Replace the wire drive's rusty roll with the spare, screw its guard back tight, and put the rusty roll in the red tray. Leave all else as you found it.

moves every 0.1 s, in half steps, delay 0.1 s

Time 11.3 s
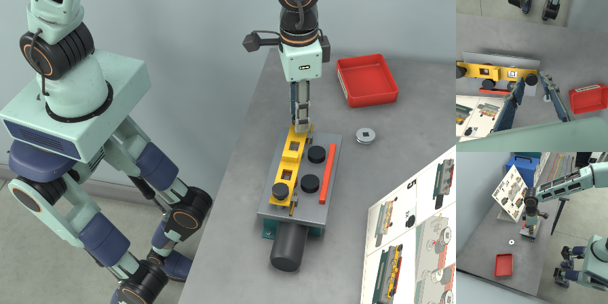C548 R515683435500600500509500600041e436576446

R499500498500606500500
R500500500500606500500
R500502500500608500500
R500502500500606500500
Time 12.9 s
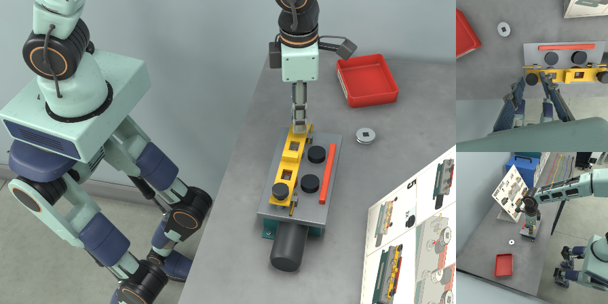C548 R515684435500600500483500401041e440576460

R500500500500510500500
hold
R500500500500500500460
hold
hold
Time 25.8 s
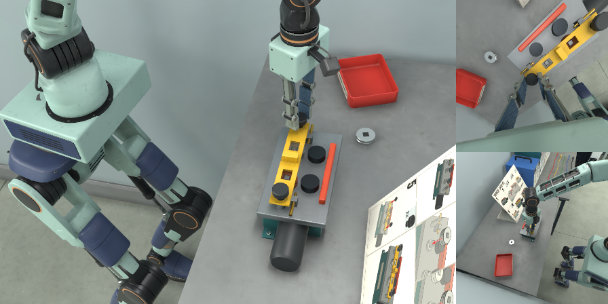C548 R515683434500600500450500413028e433582427

R499492503500400500500e495528448
R501492502500440500500e495526454
R501492502502478499500
hold
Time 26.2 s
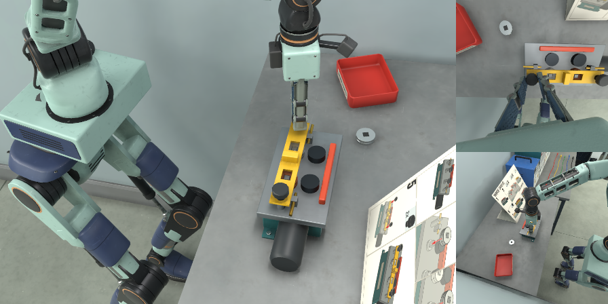C548 R515683434500600499506499400028e433586420

hold
R502492504502502499515
R502492504502502499512
hold
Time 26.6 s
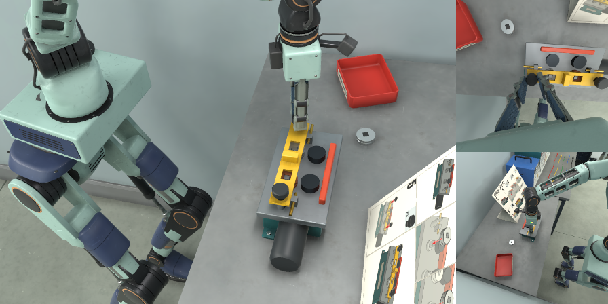C548 R516683434500600500506500400031e433586420

R497500499
R497504499500508500500
R497502499500546500500
R500500500500586500500
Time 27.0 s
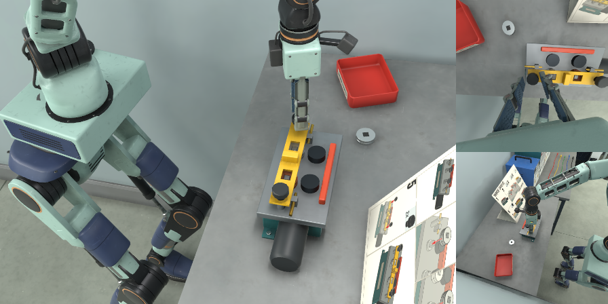C548 R515682435500600500499500400041e432585421

R500500500500602500500
R500502500500606500500
R500500500500606500500
R500500500500606500500
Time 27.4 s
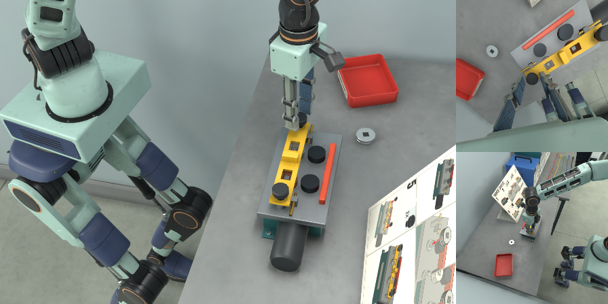C548 R515682435500600500429500429041e433581429

R500500500500608500500
R500500500500606500500
R500500500500606500500
R500500500500608500500
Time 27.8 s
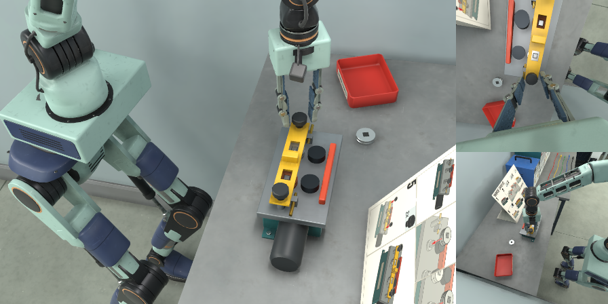C548 R515682435500600500400500503041e434578436

R500500500500608500500
R500500500500608500500
R499500498500606500500
R499500498500608500500
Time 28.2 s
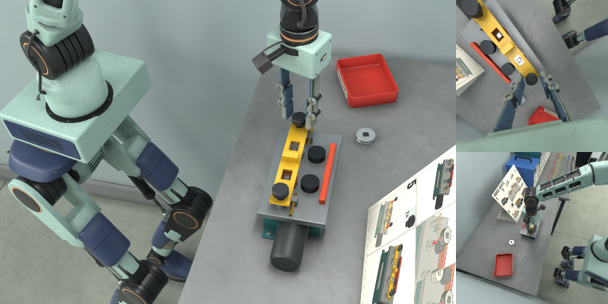C548 R515683435500600500435500576041e435577442

R500500500500604500500
R500500500500606500500
R500500500500606500500
R500500500500606500500
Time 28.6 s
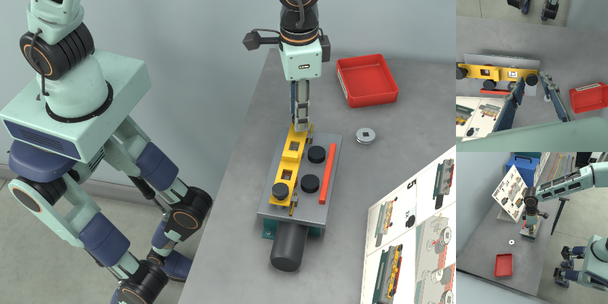C548 R515683435500600500511500599041e436576446

R500500500500606500500e503498512
R500500500500606500500
R500502500500608500500
R501502502500606500500
